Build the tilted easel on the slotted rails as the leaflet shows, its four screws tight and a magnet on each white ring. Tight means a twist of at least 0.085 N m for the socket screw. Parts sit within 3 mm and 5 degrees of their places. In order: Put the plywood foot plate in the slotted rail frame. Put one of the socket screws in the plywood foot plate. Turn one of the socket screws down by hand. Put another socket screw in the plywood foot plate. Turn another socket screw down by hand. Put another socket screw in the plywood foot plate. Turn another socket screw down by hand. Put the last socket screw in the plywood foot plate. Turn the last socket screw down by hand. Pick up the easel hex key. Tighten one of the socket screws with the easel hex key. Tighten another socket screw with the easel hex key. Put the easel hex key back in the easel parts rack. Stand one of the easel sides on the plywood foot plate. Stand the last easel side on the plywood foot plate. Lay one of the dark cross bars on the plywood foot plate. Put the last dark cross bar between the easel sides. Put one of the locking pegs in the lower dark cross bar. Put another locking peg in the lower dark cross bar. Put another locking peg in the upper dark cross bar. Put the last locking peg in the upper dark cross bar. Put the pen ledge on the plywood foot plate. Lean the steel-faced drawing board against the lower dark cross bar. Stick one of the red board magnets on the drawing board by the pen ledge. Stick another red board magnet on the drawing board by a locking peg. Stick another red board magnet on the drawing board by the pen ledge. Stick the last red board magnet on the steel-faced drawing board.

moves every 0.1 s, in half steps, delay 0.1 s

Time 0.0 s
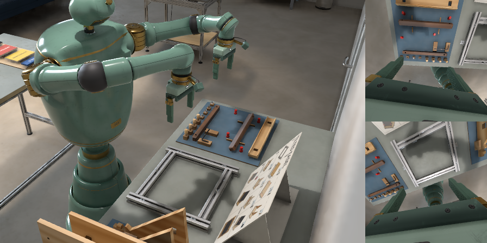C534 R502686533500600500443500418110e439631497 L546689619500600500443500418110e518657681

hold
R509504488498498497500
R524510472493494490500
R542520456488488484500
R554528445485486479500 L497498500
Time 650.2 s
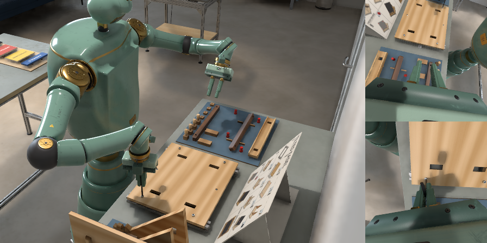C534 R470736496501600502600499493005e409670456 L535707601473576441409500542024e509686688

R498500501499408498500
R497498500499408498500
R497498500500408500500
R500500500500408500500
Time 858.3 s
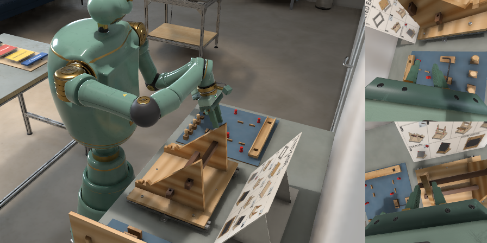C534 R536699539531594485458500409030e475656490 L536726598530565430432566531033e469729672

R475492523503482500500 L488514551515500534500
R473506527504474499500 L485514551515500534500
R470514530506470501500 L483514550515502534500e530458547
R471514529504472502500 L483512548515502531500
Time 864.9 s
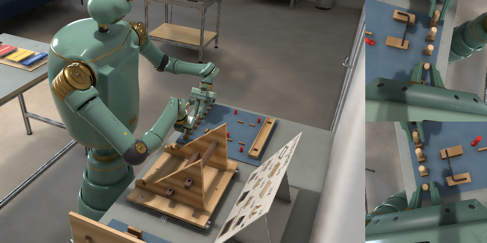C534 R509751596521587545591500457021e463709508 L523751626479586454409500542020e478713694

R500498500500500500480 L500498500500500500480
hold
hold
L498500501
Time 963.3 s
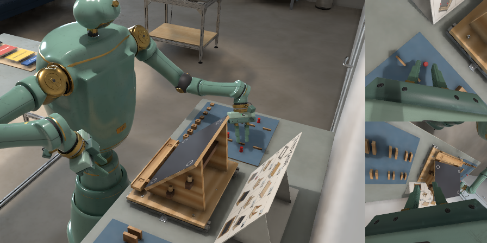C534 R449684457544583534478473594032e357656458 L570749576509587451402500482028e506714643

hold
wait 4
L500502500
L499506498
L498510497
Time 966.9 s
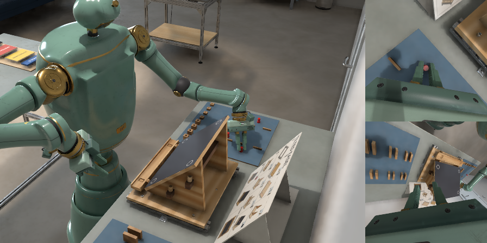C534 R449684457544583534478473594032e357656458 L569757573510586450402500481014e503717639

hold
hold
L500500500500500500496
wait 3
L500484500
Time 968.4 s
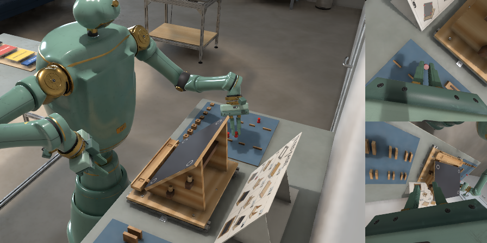C534 R449684457544583534478473594032e357656458 L559736574511586451401508492012e505714646

L438428501503520490500
L437428502504520489500
L438428501503520488500e519470523
L438434491502522489500
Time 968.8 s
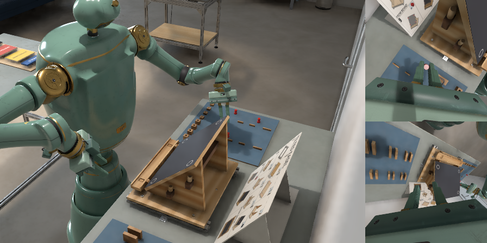C534 R449684457544583534478473594032e357656458 L547721574512587451402517506012e507710653

L439444478502522489500
L437452462503522488500
L433458450505524486500e530480460
L431460444505524486500
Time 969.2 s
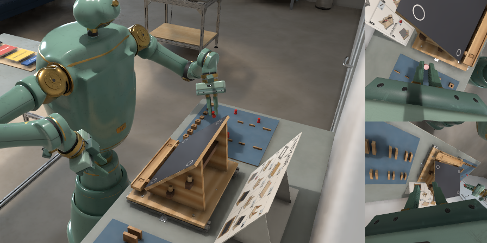C534 R449684457544583534478473594032e357656458 L533709568513586451406526522012e512704653

L433460443502522486500
L433464443502524486500e528476437
L434470442502524486500
L438486439502524486500
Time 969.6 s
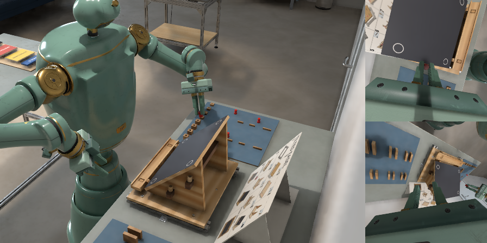C534 R449684457544583534478473594032e357656458 L519702556514586451414535538012e518699641

L441504437504524485500e498506424
L444518435504524485500
L444526432502524483500
L443528430502526483500e467530425
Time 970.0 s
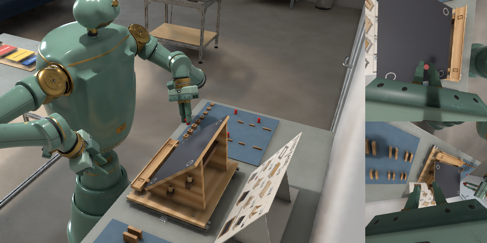C534 R449684457544583534478473594032e357656458 L507703543515586451427543553012e519699625

L442526431502526483500
L440524430502524483500e458526427
L440524430502524483500
L442526431504524485500
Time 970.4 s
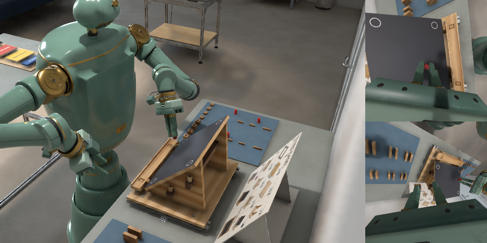C534 R449684457544583534478473594032e357656458 L494709528517585451444549566012e511704609

L443528430504526485500e450516440
L443528430501526484500
L447526435501524484500
L462530449502518489500
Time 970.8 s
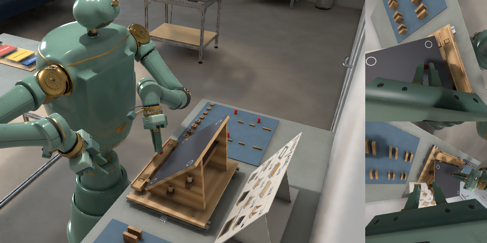C534 R449684457544583534478473594032e357656458 L482715513517585450463553576012e501707596

L477534465500512493500
L485536474499508496500
L488538477499508496500
L488538477500506497500
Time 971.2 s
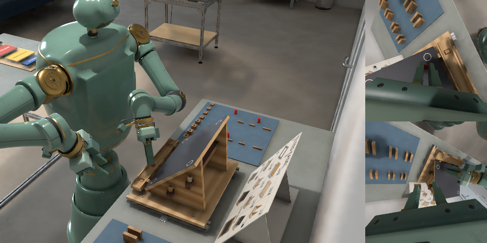C534 R449684457544583534478473594032e357656458 L477722505518584449473554580012e496707591

L488536477500506497500
L490526483500506497500
L493518490500504497500
L498508497
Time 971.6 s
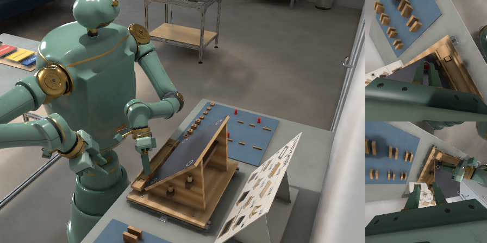C534 R449684457544583534478473594032e357656458 L474729500518584449478554581012e494708589

hold
hold
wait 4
L503502500
L506504501
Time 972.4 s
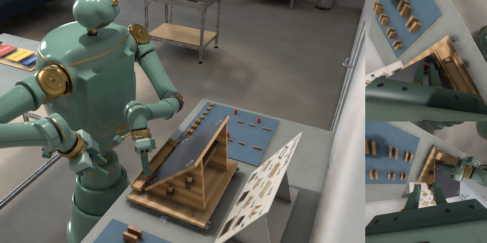C534 R449684457544583534478473594032e357656458 L474730500518584449479554581012e494708589

L507506500
L510506500
L510506500
L506504501
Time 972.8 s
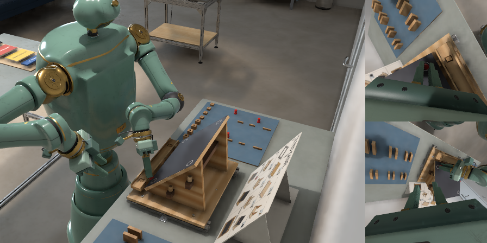C534 R449684457544583534478473594032e357656458 L476731500518584449479554581012e495708590

hold
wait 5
L500500500
L502500499
L503502498
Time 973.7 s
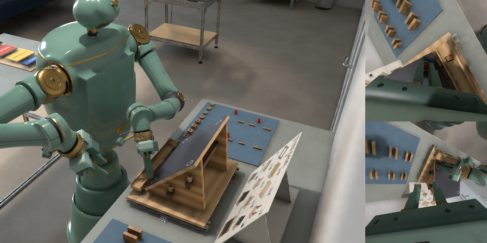C534 R449684457544583534478473594032e357656458 L477732500518584449479554581012e495708590

L503502498
L503502500
L503502500
L502502499
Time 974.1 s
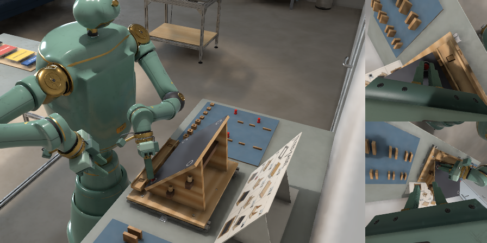C534 R449684457544583534478473594032e357656458 L477732499518584449479554581012e495708590

L502502499
L501500502
hold
L500500500
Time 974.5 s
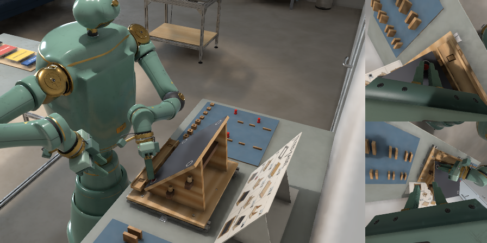C534 R449684457544583534478473594032e357656458 L478732499518584449479554581012e495708590

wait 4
L497500500
hold
L496502498
hold
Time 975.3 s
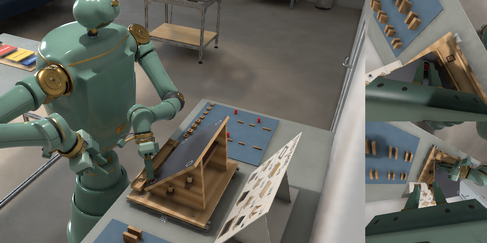C534 R449684457544583534478473594032e357656458 L477733499518584449479554581012e495708590

hold
hold
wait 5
L500500500500500500517
hold
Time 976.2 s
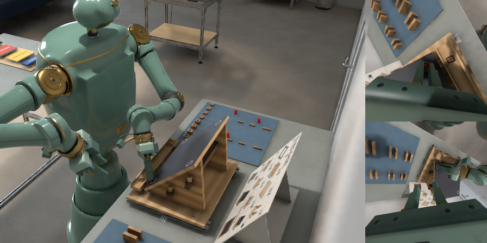C534 R449684457544583534478473594032e357656458 L477733499518584449479554581015e495708590

hold
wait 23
L498498501500500500496
hold
L500498500500500500496
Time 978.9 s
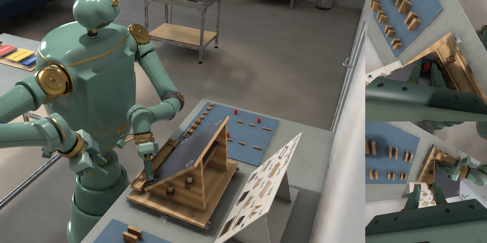C534 R449684457544583534478473594032e357656458 L477733499518584449479554581025e495708590

L500500500
L500500500500500500496
hold
L498498501500500500496
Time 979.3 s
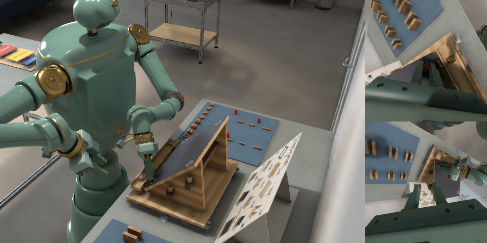C534 R449684457544583534478473594032e357656458 L477733499518584449479554581017e495708590

hold
L500500503500500500496
hold
L500500500500500500497
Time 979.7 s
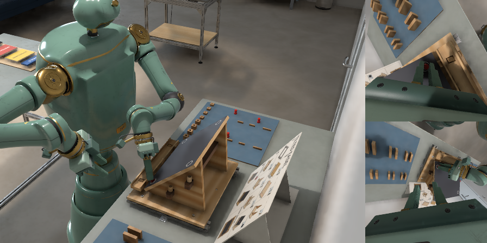C534 R449684457544583534478473594032e357656458 L477733499518584449479554581013e495708590

L500500500500500500497
L500500500500500500497
L500500500500500500497
L500500500500500500497
L500498500500500500497
L501498502500500500497
L501500502500500500497
L500500500500500500497
L500500500500500500497
L500500500500500500497
L501500502500500500497
L503498500500500500497
hold
L502498499499500498497
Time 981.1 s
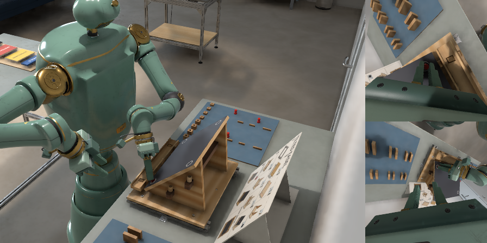C534 R449684457544583534478473594032e357656458 L477733499518584449479554581012e495708590

L500500500499500498497
L500500500500500500497
hold
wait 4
L500500500500500500517
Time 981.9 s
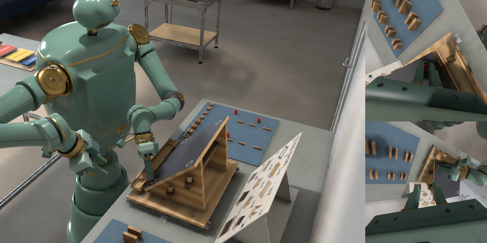C534 R449684457544583534478473594032e357656458 L477733499518584449479554581012e495708590

hold
L500498500
hold
hold
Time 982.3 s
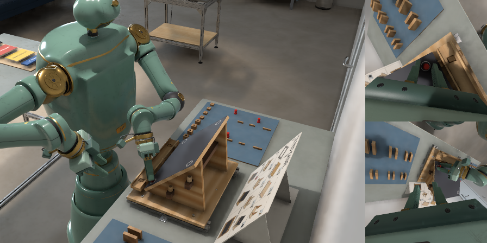C534 R449684457544583534478473594032e357656458 L477733499518584449479554581029e495708590

hold
L492492503
L486482508
L477474512
L476468515500498500500
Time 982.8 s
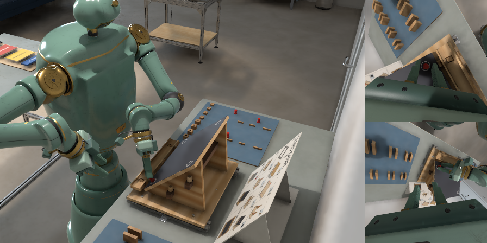C534 R449684457544583534478473594032e357656458 L475730500518584449479554581029e495708589

L501460529498490504500
L532452543494480509500
L555450554493474510500
L566450558494472512500
